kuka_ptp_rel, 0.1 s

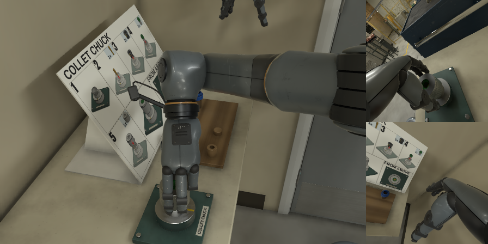R joints 89 50 -57 88 -113 87 -126, 606 -34 250, 0 0 -100, 100 0 0, 96, tips 17 -13 122, 29 106 124, 6 107 125, -18 107 121. L joints 98 86 -110 106 91 -102 160, 492 459 90, 0 0 -100, 60 -80 0, 73, tips 17 -2 124, 28 -91 125, 6 -91 125, -13 -40 67. Torso joints 567. Camera 212 841 588, 46 -67 -59, -83 -56 -1

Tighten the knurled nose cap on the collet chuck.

L: PTP_REL {A1 -0.24, A2 -0.68, A3 0.30, A4 -1.28, A5 1.29, A6 -0.43, A7 1.51}
L: GRIP(72.7)
